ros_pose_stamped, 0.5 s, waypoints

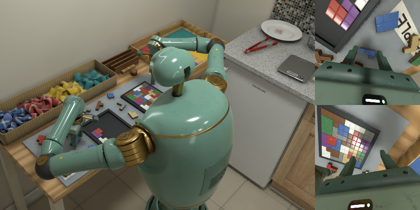R 499 -320 93, 0 0 -100, 61 -79 0, 72. L 467 212 32, 0 0 -100, -52 86 0, 56. Base. Camera -439 812 1215, 46 -59 -67, -73 -67 9
right_pose: {position: {x: 0.4989, y: -0.3198, z: 0.0927}, orientation: {x: 0.946, y: 0.323, z: -0.002, w: 0.000}}
right_gripper: {position: 0.0719}
left_pose: {position: {x: 0.4665, y: 0.2119, z: 0.0324}, orientation: {x: 0.268, y: -0.963, z: -0.001, w: 0.002}}
left_gripper: {position: 0.0563}
base: {forward: 0.0000, left: 0.0000, turn_left: 0.000}

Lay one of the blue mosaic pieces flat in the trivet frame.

left_pose: {position: {x: 0.4665, y: 0.2119, z: 0.0296}, orientation: {x: 0.268, y: -0.963, z: -0.001, w: 0.001}}
left_gripper: {position: 0.0540}
base: {forward: 0.0002, left: 0.0002, turn_left: 0.000}
